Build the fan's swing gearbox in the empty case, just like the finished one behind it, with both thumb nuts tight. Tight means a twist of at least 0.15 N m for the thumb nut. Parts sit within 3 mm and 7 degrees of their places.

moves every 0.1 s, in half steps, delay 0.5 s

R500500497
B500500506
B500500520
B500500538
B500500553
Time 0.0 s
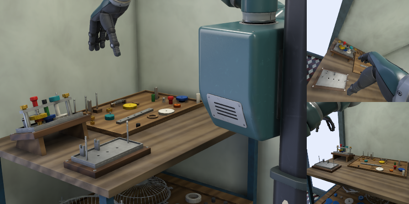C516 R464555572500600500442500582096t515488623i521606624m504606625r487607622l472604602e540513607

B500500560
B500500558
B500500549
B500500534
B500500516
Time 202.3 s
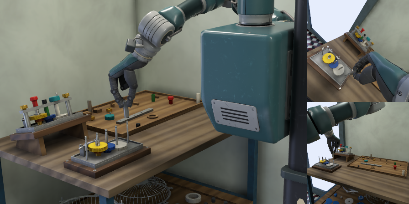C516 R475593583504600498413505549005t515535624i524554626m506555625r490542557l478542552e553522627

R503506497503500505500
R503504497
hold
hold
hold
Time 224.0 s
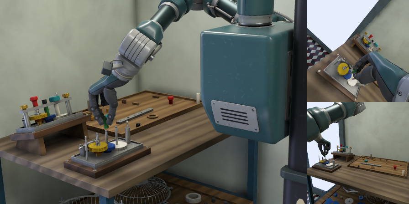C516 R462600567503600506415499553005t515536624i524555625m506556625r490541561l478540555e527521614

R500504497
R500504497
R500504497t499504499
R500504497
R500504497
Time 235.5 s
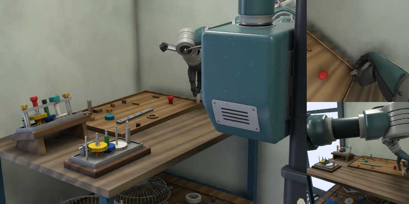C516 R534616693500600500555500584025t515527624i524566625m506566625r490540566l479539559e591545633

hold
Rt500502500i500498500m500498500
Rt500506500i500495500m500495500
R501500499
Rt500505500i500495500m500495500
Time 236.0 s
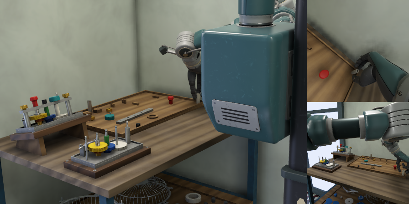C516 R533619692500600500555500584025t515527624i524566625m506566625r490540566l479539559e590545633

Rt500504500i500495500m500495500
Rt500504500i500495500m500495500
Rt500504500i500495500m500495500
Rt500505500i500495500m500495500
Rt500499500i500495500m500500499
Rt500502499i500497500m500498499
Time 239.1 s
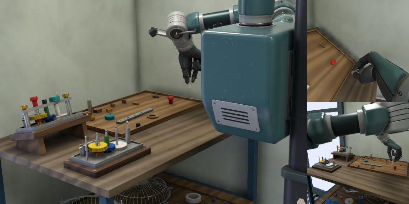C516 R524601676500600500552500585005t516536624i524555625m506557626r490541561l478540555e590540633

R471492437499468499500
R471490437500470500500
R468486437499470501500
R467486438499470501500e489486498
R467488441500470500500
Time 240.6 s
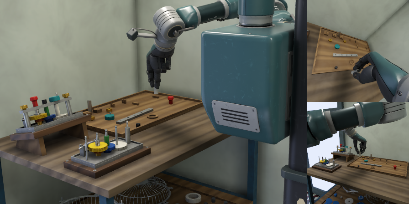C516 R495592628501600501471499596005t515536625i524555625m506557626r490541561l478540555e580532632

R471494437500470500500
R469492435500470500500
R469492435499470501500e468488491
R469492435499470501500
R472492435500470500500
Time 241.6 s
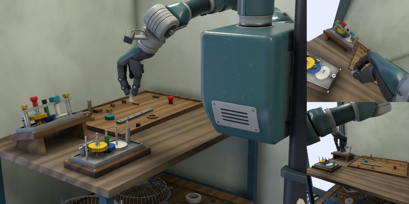C516 R478588595500600501424500565005t515536625i524555625m507557626r490541561l478540555e562525630

R485526463499500501500
R493536481
R498534493
R501526496t500505498i500499500
hold
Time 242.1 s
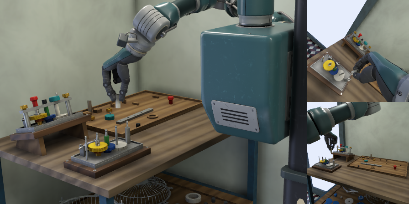C516 R469588578500600501415500553005t515536625i524555625m507557626r490541561l478540555e547523626

R501504496
hold
hold
hold
hold
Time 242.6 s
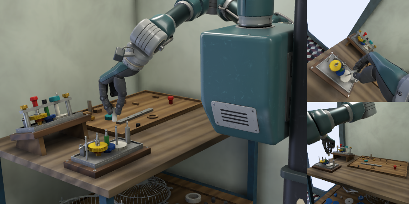C516 R468596574500600500415500553005t515536625i524555625m507557626r490541561l478540555e540526624

hold
R501500499
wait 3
R500500497
R500502497
R500506497
R501508499
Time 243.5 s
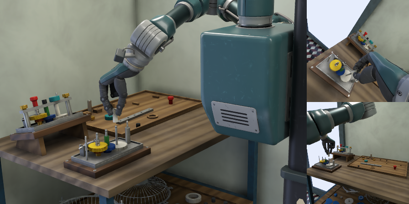C516 R468596574500600500415500553005t515536624i524555626m507557626r490541561l478540555e540527624

R501506499
R501506496
R501506496
R500504497
R499504499
R500504497
R501504496
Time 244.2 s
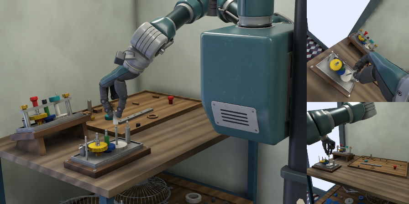C516 R468598575500600500415500553005t515536624i524555626m507557626r490541561l478540555e540527624

R501506496
R500508497
R501510499
R501510499
R501510496
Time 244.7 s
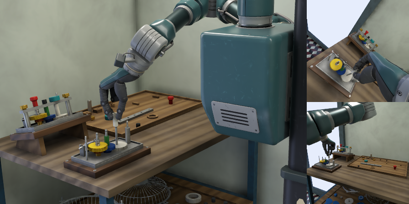C516 R468599575500600500415500553005t515536624i524555626m507557626r490541561l478540555e539528624

R501510496
R500512497
R500512497
R499512499
R499510499
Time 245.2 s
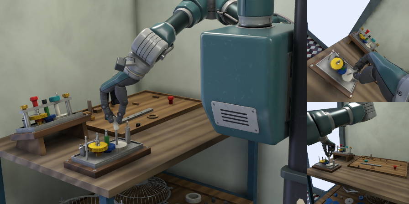C516 R468602575500600500415500553005t515536624i524555626m507557626r490541561l478540555e539530624

R500510497
R500510497
R500512497
R500512497
R503512497
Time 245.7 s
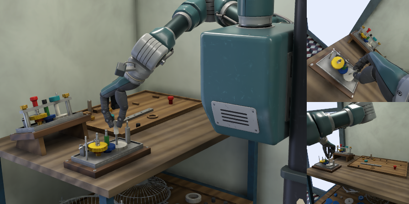C516 R468605574500600500415500553005t515536624i524555626m507557626r490541561l478540555e538532624

R501510499
R501510499
R500508497
R501508496
R500506497
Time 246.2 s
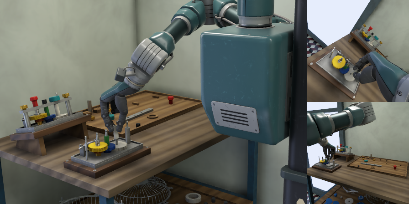C516 R468608574500600500415500553005t515536624i524555626m507557626r490541561l478540555e537534625

R500506497t501505499i500498499
hold
R501502499
hold
hold
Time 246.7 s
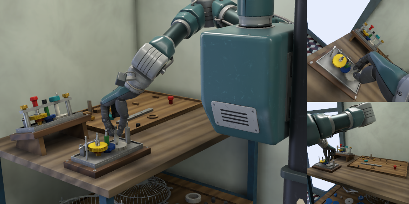C516 R468611574500600500415500553005t515536624i524555626m507557626r490541561l478540555e536536625

hold
hold
R501500496
hold
R501502496
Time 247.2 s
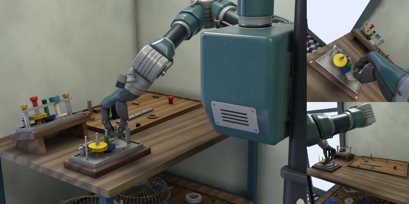C516 R468612575500600500415500553005t516536625i524554625m507557626r490541561l478540555e536536625

hold
hold
hold
Rt499502499i500499500m500498499
Rt500499500i500499500m500499500
Ri500501500m500501500
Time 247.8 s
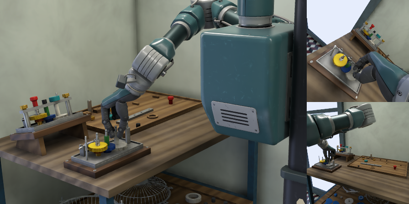C516 R468612574500600500415500553005t516536625i524554625m507557626r490541561l478540555e536536625

Rt500499500i500502500m500502500
Rt500498500i500503500m500503500
Rt500497500i500504500m500503500
Rt500492500i500510500m500508500r500500502l500500502
Rt499494500
Rl500500503
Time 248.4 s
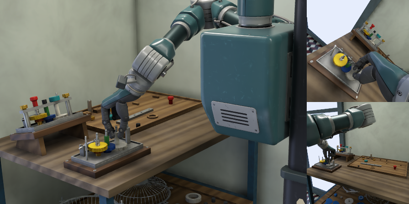C516 R468612574500600500415500553007t516534625i524555625m507558626r490541561l478540555e536536625

Rr500500502
Ri499501500l500500502
Rr500500502
R500494497r500499502l501499501
R500486497l501499501e503484500
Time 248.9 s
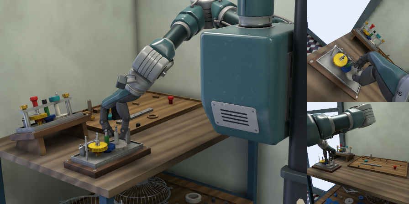C516 R468612574500600500415500553023t516527625i524565625m507566626r490541563l478540557e536536625

R500474497
R500464497
R501460499
R501460499
R500470497
R500484497
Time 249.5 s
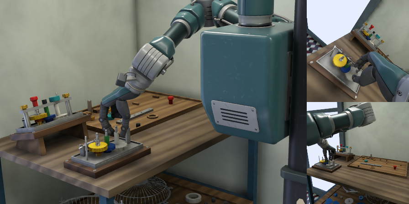C516 R468610574500600500415500553025t515527625i523566625m507567626r490540566l479539559e536535625

R500496497
hold
hold
R504490511t500499500i500501500
R506480529
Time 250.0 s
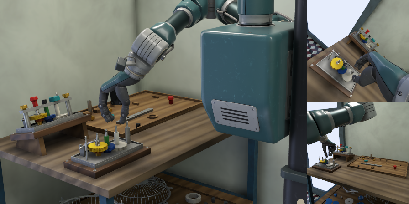C516 R468601574500600500415500553025t515527625i523566625m507567626r490540566l479539560e539529624

R509482556500504500500
R510490576500508500500
R514494584500510500500
R514492584500510500500
R509490586500510500500
R505490588501510499500e553504510
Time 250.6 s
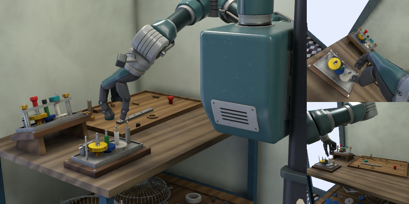C516 R469599578500600500415500553026t515526625i523567625m507567626r490540566l479539560e542528626

R505490588503510500500
R502492588501512501500
R490496587500512500500
R472500582500510500500
R459502576501510501500
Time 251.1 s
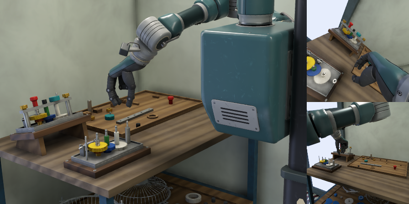C516 R472597601500600500420500560026t515526625i523567625m507567626r490540566l479539560e560531631

R453504571501512501500e466502496
R449504567501512501500
R447504566501510501500
R450504568501510501500
R452502572501510501500
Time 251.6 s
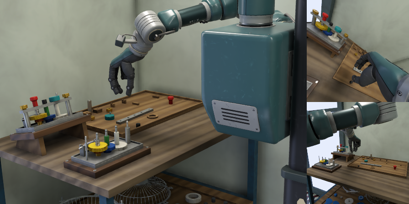C516 R470595625500600500426500568026t515526625i523567625m507567626r490540566l479539560e567533633

R451504577501512501500
R448506577501512501500
R451508577503510500500
R456510571503510500500
R462522555501506501500
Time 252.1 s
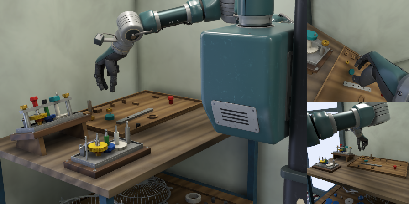C516 R457597645500600500434500575026t515526625i523567625m507567626r490540566l479539560e556534631

R468534539
R480542522
R491542508
R497534500
R500522497
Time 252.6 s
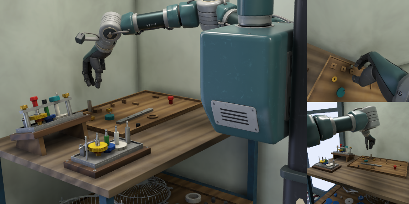C516 R444599666501600500441500581026t515526625i523567625m507567626r490540566l479539560e539540627

R500510497
hold
hold
hold
hold
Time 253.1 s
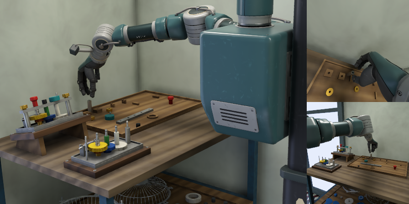C516 R439610673500600500442500581026t515526625i523567625m507567626r490540566l479539560e531548624

hold
R501498496
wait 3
R501502496
R501506496
R501510496
R500510494
R498510496
R500508497
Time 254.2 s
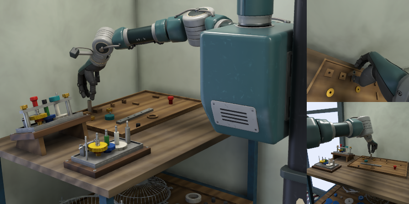C516 R438611673500600500442500581026t515526625i523567625m507567626r490540566l479539560e531549624

R501508499
R503508497
R503508497
R503506497
hold
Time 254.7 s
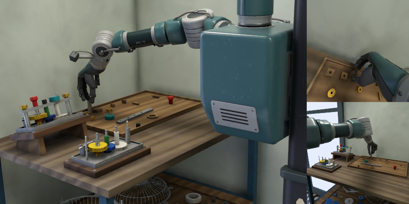C516 R438614673500600500442500581026t515526625i523567625m507567626r490540566l479539560e530551624

hold
R501498496
hold
Rt500504500i500498500m500497500
Rt500507500i500495500m500494500
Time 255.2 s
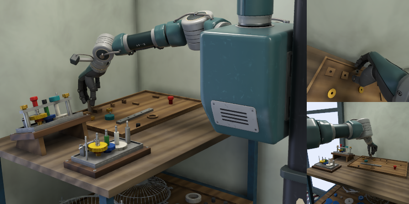C516 R438617673500600501442500581026t515526625i523567625m507567626r490540566l479539560e530552624

R501496496
Rt500506500i500495500m500494500
Rt500506500i500495500m500494500
Rt500505500i500495500m500494500
Rt500506499i500495500m500494499
Rt500501499i500495500m500499499
Ri500494500
Rt500506498i500499499m499496498
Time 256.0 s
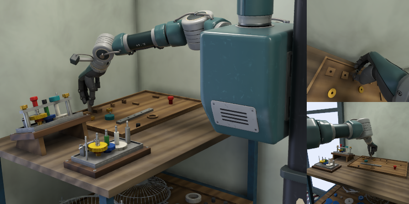C516 R438616673500600501442500581013t515533625i523562625m507560626r490540566l479539560e530552624

Rt501510497i499499498m499494498r500500497l500500498
Rt501509498i499500499m500495499l500500497
Rm500496499
Ri500497499r500500497l500500498
Rt499506499l500501498
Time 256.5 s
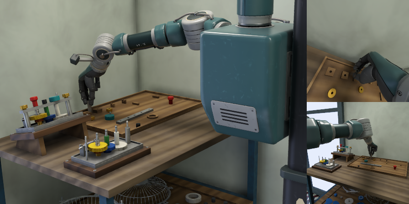C516 R438616673500600500442500581007t515534625i524556626m507557626r490540566l479539560e530552624

hold
R501492496r499501498
R501482496
R504470496
R504460496
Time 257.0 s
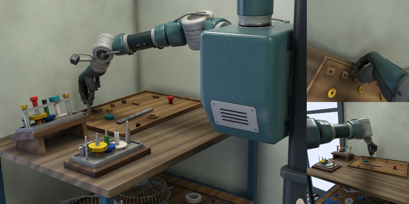C516 R438616673500600500442500581005t516537625i524557625m506556626r490540562l479539556e530552624

R504450496
R505444491
R516442479
R528446463500496500500e541458515
R542462446500494500500
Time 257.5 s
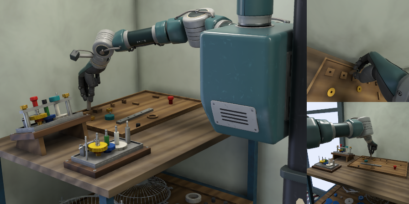C516 R439612673500600501442500581005t515536625i524557625m506556626r490541560l479540555e531550624

R550478435499492499500t500508497r500501499l500501499
R550486429499490499500t500509497i499497499m500495497l500501498
R548488428499490499500r500501498
R547490426499492499500
R549490426499492499500
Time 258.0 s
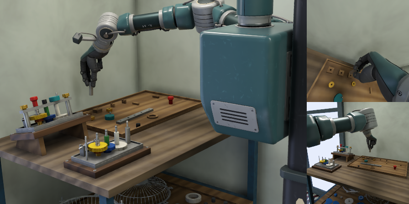C516 R443598667500600501440499580005t515536625i524557625m506556626r490541560l479540555e538541627

R552488426500490500500l500500499
R555488426500490500500
R554488427499492499500e546486503
R551490428499492499500
R549490426500490497500
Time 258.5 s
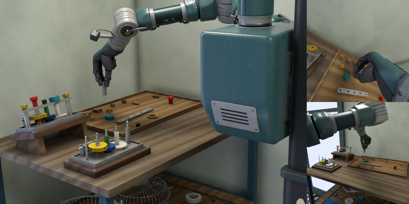C516 R456595648500600501434499575005t516537625i524557625m507556626r490542558l478541553e554534631

R549490423500490497500
R538486421499492499500
R519484418499492499500
R492488415499490499500
R471492415499490499500t499507498m499496499e444476488
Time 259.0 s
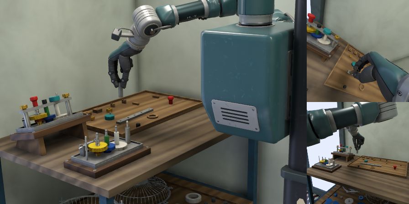C516 R471592629499600501428499570005t516537625i524557625m507556626r490542558l478541552e568531632

R462492416500490500500l501500500
R464490417500490500500t499506498i499497499l501500501
R468490418500492500500r500500501
R468492421500492500500
R466494421500490500500
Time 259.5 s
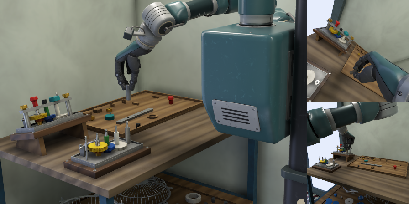C516 R475588608500600500423500563005t516537625i524557625m507556626r490542558l478541552e569528632

R464496420500490500500e432484469
R461494417500492500500
R458492418500492500500
R464492420500492500500
R470492422499492501500
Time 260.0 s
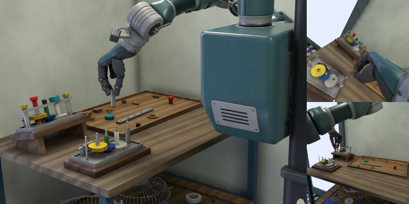C516 R466586586500600501418500557005t515536625i524557625m506556626r490542559l479541553e550522626

R474502429
R478514440500498500500
R485528460
R494536479
R501534493
